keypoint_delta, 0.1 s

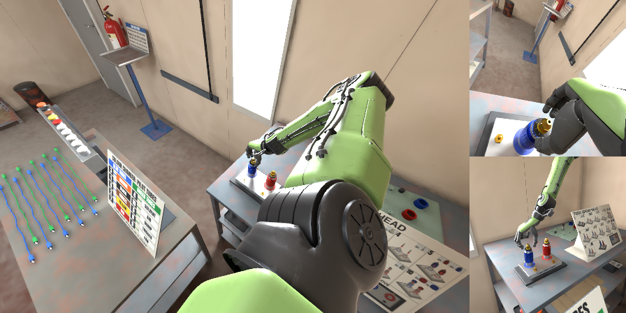R 87 659 533, -4 100 -3, -43 1 90, 42, tips 15 18 124, 24 75 125, 7 75 125, -10 40 66. Base. Head -52 50. Camera 1644, 0 77 64, 100 0 0

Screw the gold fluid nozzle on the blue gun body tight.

R500499500497501503501500495t500501500i500500500m500500500r500500500 B500500500
